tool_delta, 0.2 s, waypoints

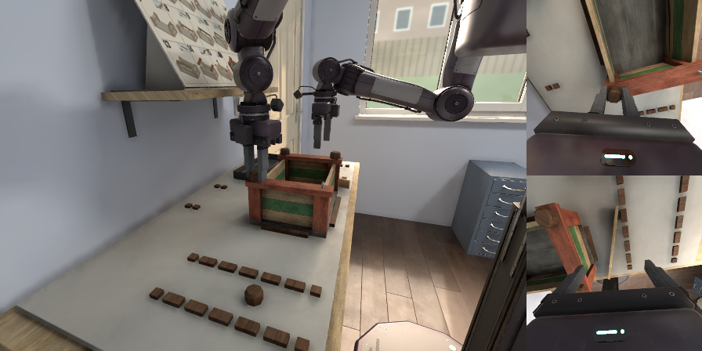R 187 170 782, 0 100 0, 45 0 89, 110. L -20 186 522, 0 100 0, 75 0 -66, 26. Camera 323, -1 34 94, 100 3 0

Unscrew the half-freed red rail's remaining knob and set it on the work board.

R500500500500500500500 L499500500500500468474
